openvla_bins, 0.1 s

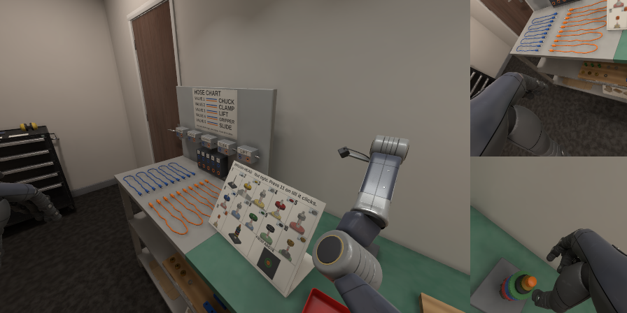R 447 141 645, 0 93 36, 65 -27 71, 32, tips 15 14 124, 15 79 125, 6 44 74, -10 40 66, -22 39 60. L -376 145 346, 0 93 37, 9 36 -93, 96, tips 15 12 123, 21 -106 124, 4 -106 125, -13 -107 122, -28 -104 102. Base. Camera 594, 0 -93 -37

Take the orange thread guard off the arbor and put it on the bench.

129 135 129 128 128 128 69 128 131 128 128 125 128 128 128 128 128 128 128 128 128 128 128 128 128 128 128 128 255 128 128 128 128 128 128 128 128 128 128 128 128 128 128 128 128 128 128
